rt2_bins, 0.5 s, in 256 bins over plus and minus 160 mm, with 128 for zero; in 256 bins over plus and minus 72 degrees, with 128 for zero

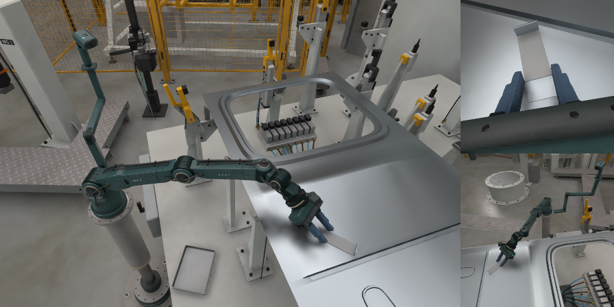R 680 -453 474, 47 -65 -60, -81 -58 0, 40. Camera 278 -788 1237, 21 69 -69, 95 -30 -1

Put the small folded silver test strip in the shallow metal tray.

0 117 135 157 128 128 128 186
